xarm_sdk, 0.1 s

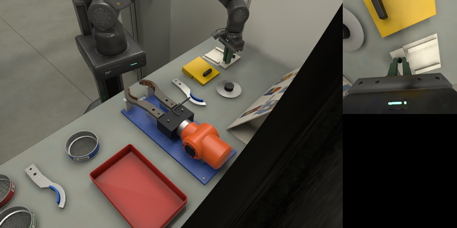R 404 418 37, 0 0 -100, -100 4 0, 12. Base. Camera 1059 -277 723, -55 34 -76, 51 86 2
arm.set_servo_cartesian([404.3, 417.9, 37.2, -179.9, -0.2, -92.1])
arm.set_gripper_position(95)
base.move(0.0, 0.0, 0.0)

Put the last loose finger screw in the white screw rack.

arm.set_servo_cartesian([403.7, 417.8, 35.9, -179.9, -0.2, -92.1])
arm.set_gripper_position(211)
